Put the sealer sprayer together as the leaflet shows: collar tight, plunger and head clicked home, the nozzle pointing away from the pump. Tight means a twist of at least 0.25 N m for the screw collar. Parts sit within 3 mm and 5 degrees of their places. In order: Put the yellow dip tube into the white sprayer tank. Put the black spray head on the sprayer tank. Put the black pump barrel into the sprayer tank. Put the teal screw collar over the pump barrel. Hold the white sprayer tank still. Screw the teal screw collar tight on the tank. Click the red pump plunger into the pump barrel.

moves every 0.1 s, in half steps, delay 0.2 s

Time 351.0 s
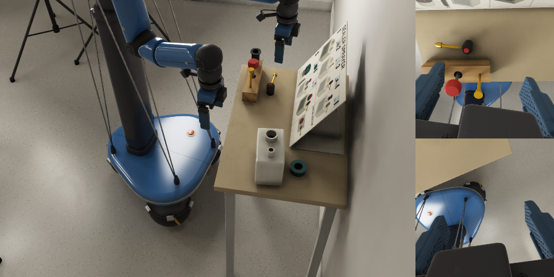C548 R493764513500600500459500409094e439730566 L557763586500600500459500409094e503719643

hold
B502496504
B506487513
B512475526
B517464537
B522455546
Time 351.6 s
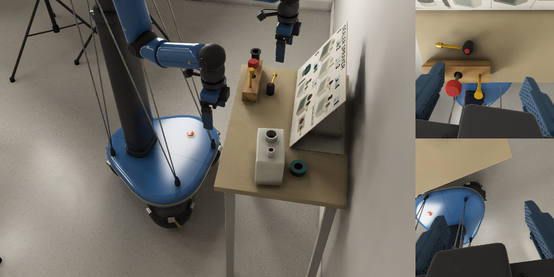C548 R500763510501600499465499406094e442730560 L560763587500600499465499406094e502719640

B525449552
B527446555
R502500501 B526447555
B524452551
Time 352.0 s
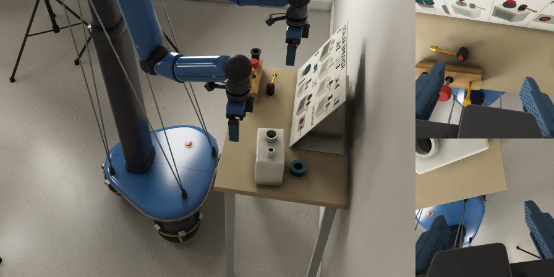C548 R518764497501600500478500402094e455730539 L567763581500600500478500402094e503719627

B521458544
B516467534
B510478523
B504491510
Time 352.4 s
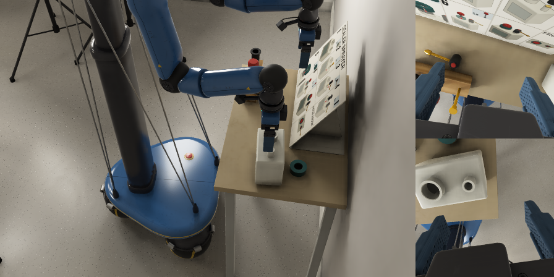C548 R538764489500600500491500400094e469730522 L575763579500600500491500400094e505719616

hold
hold
hold
hold
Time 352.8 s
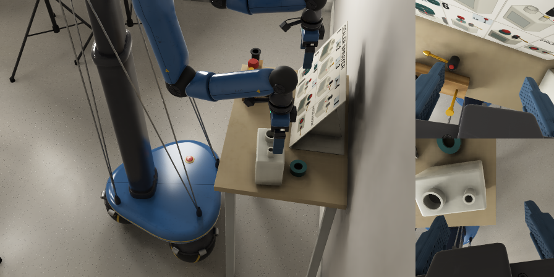C548 R540764489500600500493500400094e471730520 L575763580500600500493500400094e505719614

hold
R497502476 L484510503499502496460
R491500457 L460518514499504489460
R482498438 L433526527499508483460
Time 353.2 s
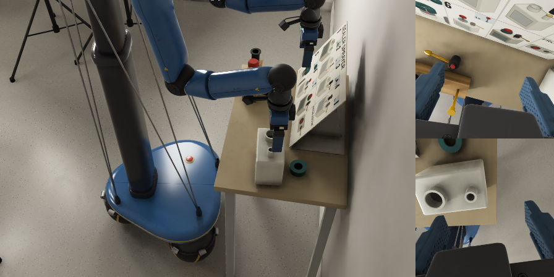C548 R540764485500600500493500400094e471730520 L573765581502600500492500400094e503721616

R475494421 L414532533497510476500
R474494412 L407536535498510474500
R476498411 L409536534497510476464
R481500414 L412538531497512478500
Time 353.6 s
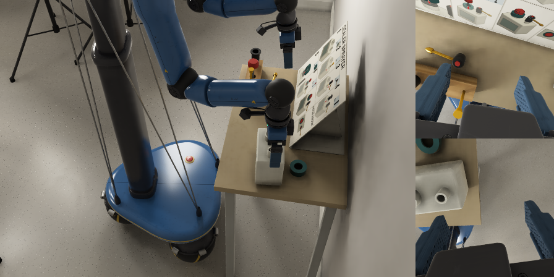C548 R536763471501600500493500400094e474729514 L557771587518598498486500401066e479730626

R483500421 L415540530495510475500
R489500442 L419538529495510477500
R493498462 L424532528496510480500
R495498484 L440524523497508484500
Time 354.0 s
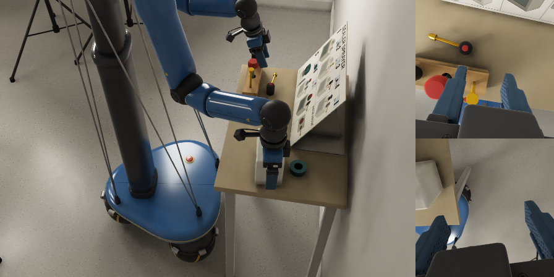C548 R532763454501600501493501400094e477727507 L538779593535594492478500403044e452731643

R499498496 L460516514497504489500
L481508507497502495500
R503500499 L496504501
hold
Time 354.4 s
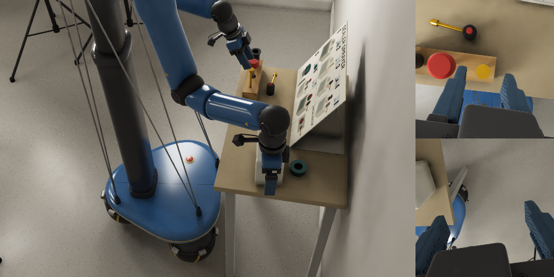C548 R531763452501600500493500400094e477727506 L528783597543590489474500403044e440727652

hold
hold
hold
R499498504 L497500503
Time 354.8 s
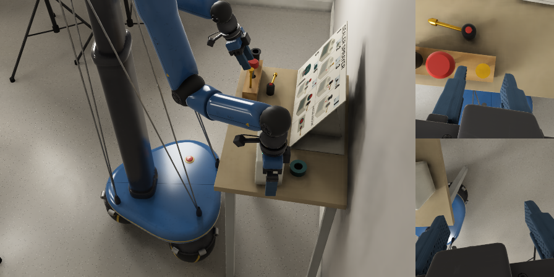C548 R532763451500600500493500400094e477727506 L529783597542590489474500404044e440727652

R499498504
hold
hold
L505514497
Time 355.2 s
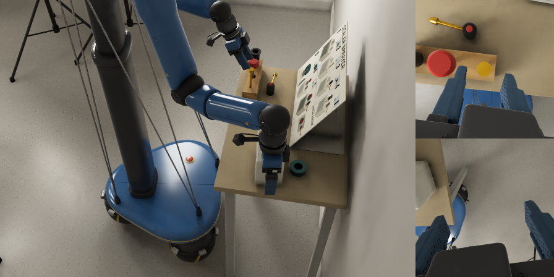C548 R532763452500600500493500400094e477727506 L528783597542590489474500403044e440727652

L511528497
L513534498
L509530497
L505516497
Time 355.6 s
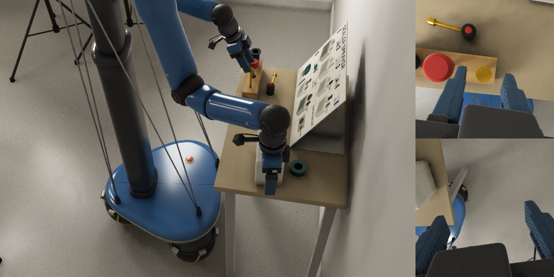C548 R532763452500600500493500400094e477727506 L530788597542590489474500404044e442728651

L503504499
hold
L500500500500500500460
L500498500500500500460
L499498502500500500460
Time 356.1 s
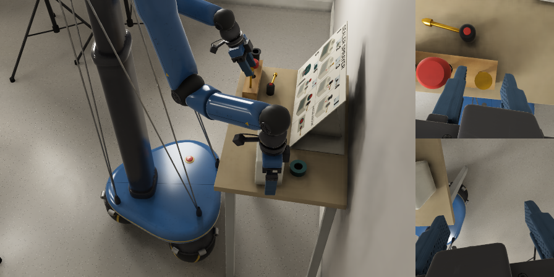C548 R532763452500600500493500400094e477727506 L531791596542590489474500404044e442728650

hold
L500500500500500500461
hold
hold
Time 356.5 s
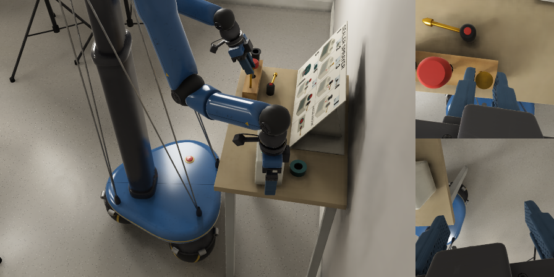C548 R532763452500600500493500400094e477727506 L531790596542590489474500404020e442728650

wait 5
L500478500
L499452502
L499434502500502500500
L499426496500506500500
